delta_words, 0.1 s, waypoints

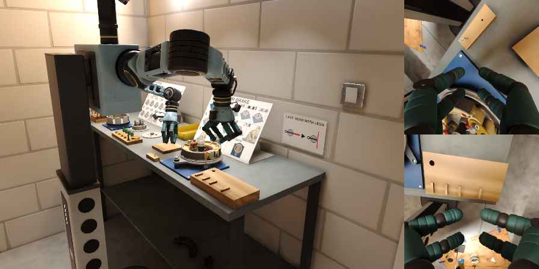R 67 326 979, 0 100 0, 70 0 -71, 20, tips 19 -18 109, 19 18 109, -19 18 108, -19 -18 109. L -153 436 1352, -6 92 -39, 17 39 90, 19, tips 19 17 131, 19 -17 131, -19 -17 131, -19 17 131. Base. Camera 527, 0 29 96, 100 0 0

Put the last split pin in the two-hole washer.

R right 0 tipaway 0 open 1t500500500i500500500m500500500r500500500 L left 24 up 3 near 11 tipaway 3 ccw 11 tipleft 20 close 1t500500500i500500500m500500500r500500500 B500500500
